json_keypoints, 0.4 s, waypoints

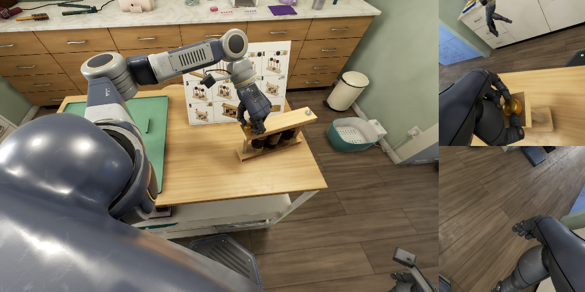R 277 -329 888, -17 12 -98, 80 -56 -21, 96, tips 15 -12 123, 21 106 124, 4 106 125, -13 107 122, -28 104 102. L 446 160 1016, -1 0 -100, 26 96 -1, 12, tips 18 -28 106, 17 -65 108, 7 -45 63, -10 -43 56, -22 -42 51. Base. Head 33 56. Camera 93 40 1446, 47 31 -83, 55 -83 0
{"right": {"points": [297.4, -343.2, 1005.7, 230.7, -296.1, 900.4, 323.3, -361.6, 876.2], "thumb": [14.9, -12.0, 123.1], "index": [21.1, 105.6, 124.2], "middle": [4.0, 106.3, 125.3], "ring": [-12.5, 106.7, 121.6], "little": [-28.1, 104.4, 102.2]}, "left": {"points": [446.2, 160.2, 1136.4, 449.8, 175.2, 1016.3, 441.3, 144.1, 1016.4], "thumb": [17.7, -27.9, 106.3], "index": [17.3, -65.3, 108.5], "middle": [6.6, -45.1, 62.7], "ring": [-10.1, -43.2, 55.5], "little": [-22.1, -42.2, 51.1]}, "base": [0.0, 0.0, 0.000], "head": [0.584, 0.969]}

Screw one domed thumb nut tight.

{"right": {"points": [296.9, -343.3, 1005.7, 230.2, -296.0, 900.5, 322.8, -361.5, 876.2]}, "left": {"points": [444.8, 157.7, 1135.8, 452.2, 164.1, 1015.8, 435.9, 152.5, 1015.8], "thumb": [17.2, -32.0, 104.0], "index": [18.4, -58.0, 105.3], "middle": [6.6, -44.9, 63.3], "ring": [-10.4, -42.7, 55.7], "little": [-21.5, -41.6, 51.4]}, "base": [0.1, 0.0, 0.000], "head": [0.583, 0.969]}
